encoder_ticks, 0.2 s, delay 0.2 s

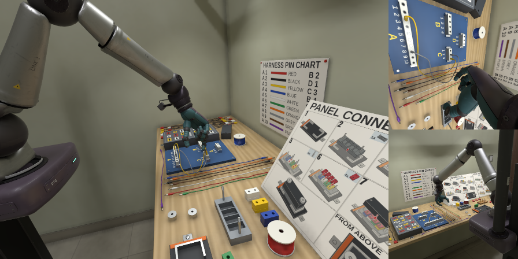R joints -1 41 26 93 -54 47 9, 559 87 121, -14 -64 -76, 74 44 -51, 44, tips 15 6 120, 15 87 121, 6 44 74, -10 40 66, -21 40 59. Torso joints 663. Base. Camera 482 -495 405, 13 93 -35, 98 -18 -12
2042,2514,2344,3108,1436,2586,2154,44,15,6,120,15,87,121,6,44,74,-10,40,66,-21,40,59,663,0,0,2048

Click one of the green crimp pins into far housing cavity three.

2281,2532,2495,3135,1599,2574,1776,44,15,7,120,15,88,122,6,44,74,-10,40,66,-21,40,59,663,0,0,2048
